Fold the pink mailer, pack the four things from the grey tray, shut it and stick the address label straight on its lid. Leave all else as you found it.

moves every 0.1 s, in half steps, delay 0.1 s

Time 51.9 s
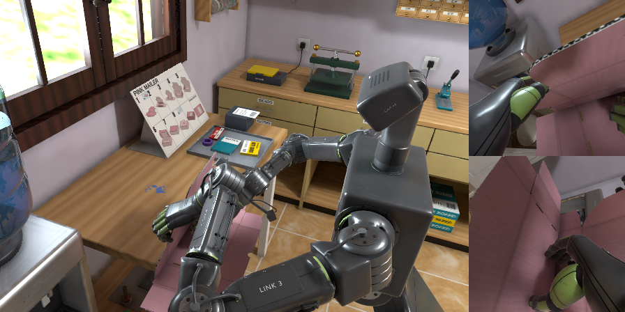C531 R490699467456586526443496418070t516504624i521590625m504589625r488590622l472590609e563661539 L476665429500600509600501497000t564404579i523420605m505416611r487421606l469431591e493638350

Rt505504501 L462488512511476500500i500499500
Rt504504501 L456490514511478500500
L454492514511482502500e496496512
L455496516510486503500
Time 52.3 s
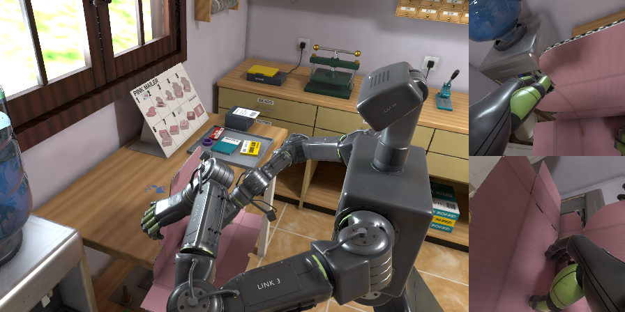C531 R490699467456586526443496418070t516504625i521590625m504589625r488590622l472590609e563661539 L467663432498599515599500513000t564404579i523420605m505416611r487421606l469431591e492638354

L455496516507490502500
L456500514
Rt504504500 L456502514501498502500
L465504510
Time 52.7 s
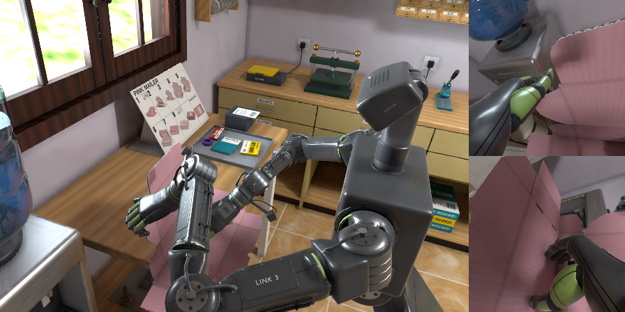C531 R490699467456586526443496418070t516504625i521590625m504589625r488590622l472590609e563661539 L457663435496598520598500520000t564404579i523419605m504416611r487421606l469431591e491638357

L477504506m501500499
L491502503
L498498501
hold
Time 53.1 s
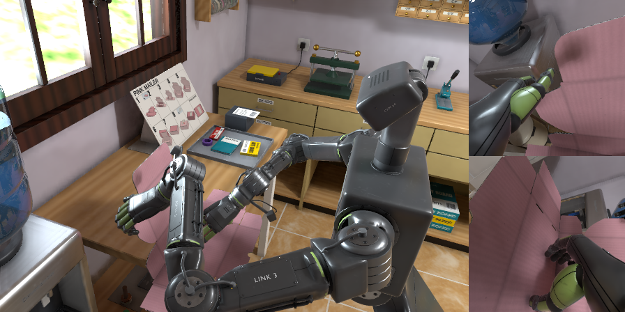C531 R490699467456586526443496418070t515504624i521590625m504589625r488590622l472590609e563661539 L451664437496598520598500520000t564404579i523419605m505416611r487421606l469431591e491638359

Rt504504500
Lm499500500
hold
L496500501
Rt503504501 L489502504500502500500
L479506507500504500500
L470510511500506500500
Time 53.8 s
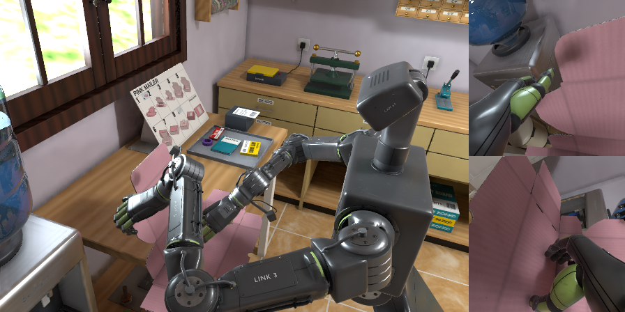C531 R490699467456586526443496418070t515504624i521590625m504589625r488590622l472590609e563661539 L450665437496598520598500520000t564404579i523419605m505416611r487421606l469431591e491639359

L464516513
L462520513498502501500
Rt504504501 L469518513i500501500e497498516
L477514508
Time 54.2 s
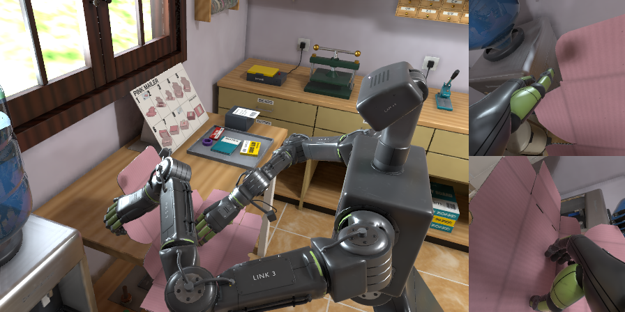C531 R490699467456586526443496418070t515504624i521590625m504589625r488590622l472590609e563661539 L443668439497598519599500517000t564404579i523419605m504416611r487421606l469431591e490640362

L489508504
hold
L500500500
hold
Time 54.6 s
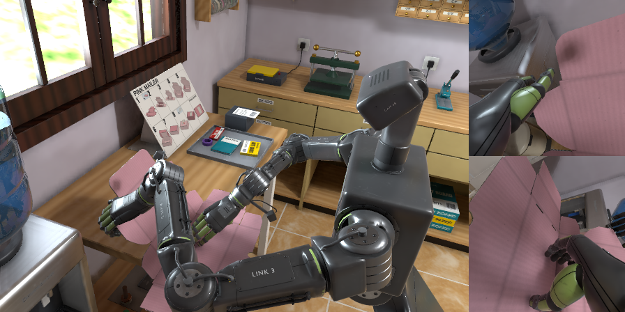C531 R490699467456586526443496418070t515504625i521590625m504589625r488590622l472590609e563660539 L439671441496598519599500517000t564404579i523420605m504416611r487421606l469431591e490639364

hold
Rt504503500 L497504503
L490510508
L483518510
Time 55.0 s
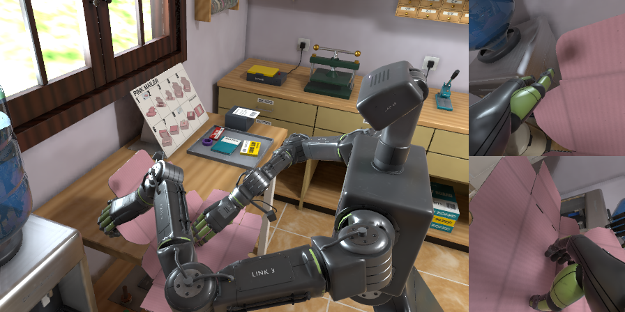C531 R490699467456586526443496418070t515504625i521590625m504589625r488590622l472590609e563660539 L438671441496598519599500517000t564404579i523420605m504416611r487421606l469431591e490640364

L478524510500498500500
L477526508
L477524508
L482520504
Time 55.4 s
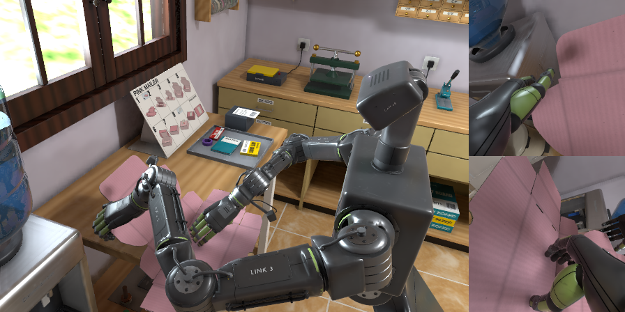C531 R490699467456586526443496418070t515504624i521590625m504589625r488590622l472590609e563660539 L433677443497598519598500518000t564404579i523420605m504416611r487421606l469431591e490642367

L489516504
L494508502
hold
Rt504504500
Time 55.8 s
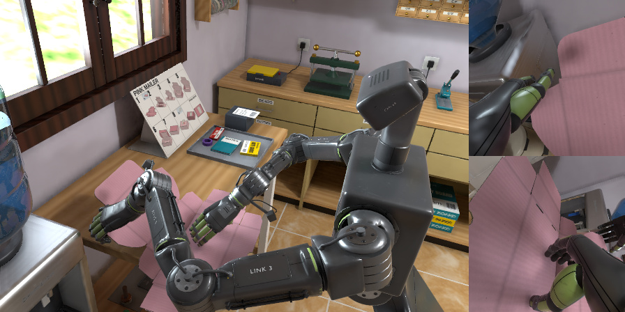C531 R490699467456586526443496418070t515504624i521590625m504589625r488590622l472590609e563660539 L431680444496598519598500518000t564404579i523420605m504416611r487421606l469431591e490643369

hold
L502496499
R501508502499500504500 L508488499
R503508501503500508500 L518476496500502500500
R504508501506500511500 L526464491500504500500
R504508501507500514500 L536458487500506500500
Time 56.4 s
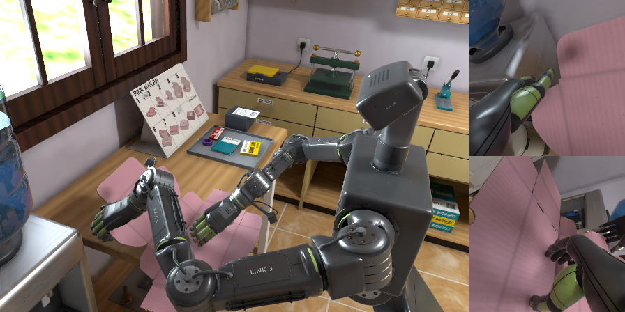C531 R490699467454584528443496418070t515505624i521590625m504589625r488590622l472590609e563661538 L433677443496598519599500517000t564404579i523420605m504416611r487421606l469431591e490642368

R504510501508500516500 L543456485
R504510501508500516500t504503501 L548460485500504500500e501482472
R504510501508500516500e512514498 L550466484
R503510501508498516500 L554472485502504499500
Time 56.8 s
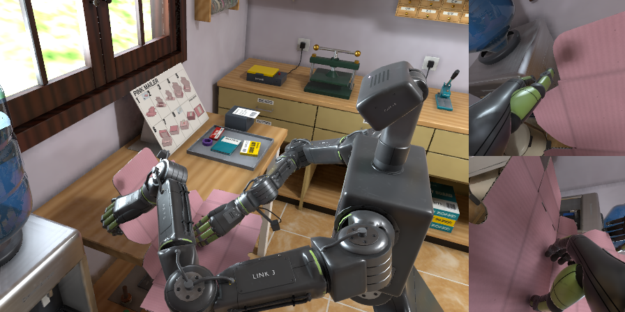C531 R490699467444576534443495418069t515505624i521590625m504589625r488590622l472590609e565665537 L443668440496598519599501513000t564404579i523420605m504416611r487421606l469431591e490639362

R503510501508498516500 L558474484
R503510501508500516500 L560480483499504498500
R503508501507500514500t505502500 L560486485499506496500
R503508501505500509500i501499500 L560490483498508494500
